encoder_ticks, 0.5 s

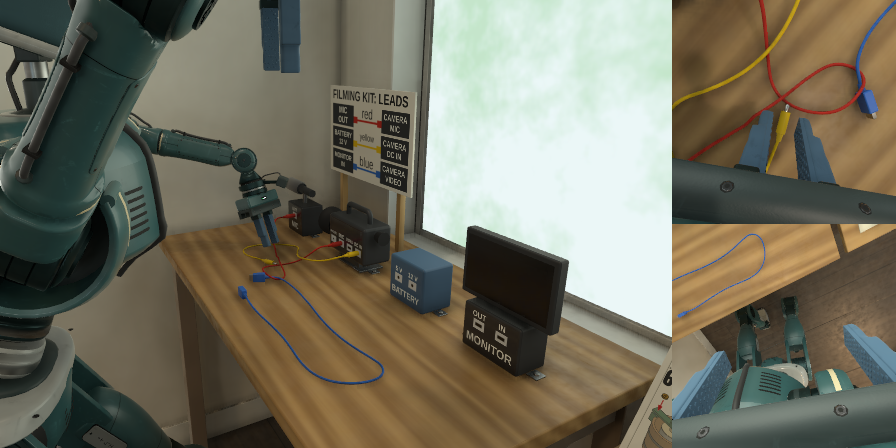R joints 148 32 -96 88 -40 115 -115, 321 -144 498, 0 0 -100, 0 -100 0, 110. L joints 83 93 -97 105 100 -61 -42, 391 443 64, 23 -26 -94, -75 -66 0, 23. Torso joints 341. Base. Camera 204 -775 501, 27 91 -31, 96 -28 0
3729,2417,959,3048,1598,3357,737,110,2989,3102,945,3237,3190,1359,1575,23,341,0,0,2048

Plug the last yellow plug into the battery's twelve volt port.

3729,2417,958,3048,1598,3357,737,110,2984,3108,943,3231,3202,1358,1534,23,341,0,0,2048
